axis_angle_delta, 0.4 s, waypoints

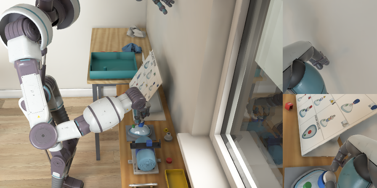R 559 -104 87, 0 0 -100, 33 94 0, 11, tips 24 36 133, 26 80 135, 9 56 79. L 624 168 637, 82 -6 -57, -11 -99 -4, 119, tips 21 13 152, 30 -130 154, 6 -130 154. Camera 773 -1442 1131, -14 83 -54, 98 19 4

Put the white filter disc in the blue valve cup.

right position: 0.0 0.0 -0.3; gripper: 1.3; thumb: 0.0 -0.1 0.0; index: 0.0 0.1 0.0; middle: 0.0 0.0 0.0
left position: 0.0 0.1 0.0; rotation: -0.41 0.69 -0.60 0.3
